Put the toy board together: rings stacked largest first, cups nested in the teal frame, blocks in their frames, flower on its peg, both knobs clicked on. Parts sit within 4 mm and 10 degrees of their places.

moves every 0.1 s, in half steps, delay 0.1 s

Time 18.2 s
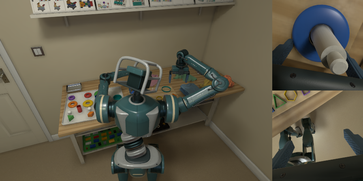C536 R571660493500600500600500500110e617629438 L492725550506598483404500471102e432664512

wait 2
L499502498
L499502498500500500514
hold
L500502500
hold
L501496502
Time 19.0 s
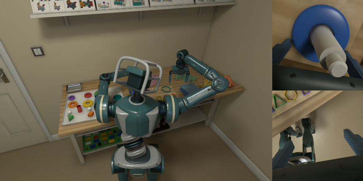C536 R571660493500600500600500500110e617629438 L492725550506598483404500471110e431665512

L499488503
L498478504
L497468502
L498458501
L498448501
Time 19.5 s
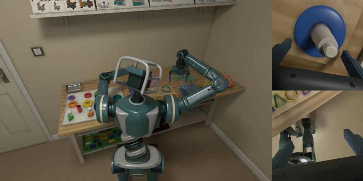C536 R571660493500600500600500500110e617629438 L492718551506598483404500471110e431662511

L499438503
L500432500
L502428499
L501432497
L502440499
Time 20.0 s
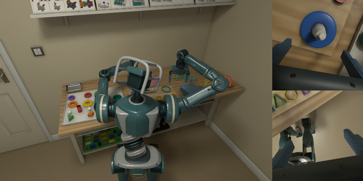C536 R571660493500600500600500500110e617629438 L492700551506598483404500471110e433653510

L500450500
L498466501
hold
hold
hold
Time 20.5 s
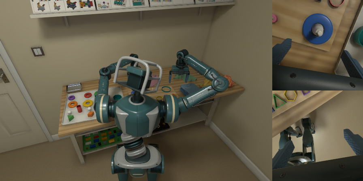C536 R571660493500600500600500500110e617629438 L492693551506598483404500471110e434650509

L500500500
L498500501
L489500501
L478502501500502500500
L464502502500504500500e468494495
L451504503500504500500
L437504503500506500500
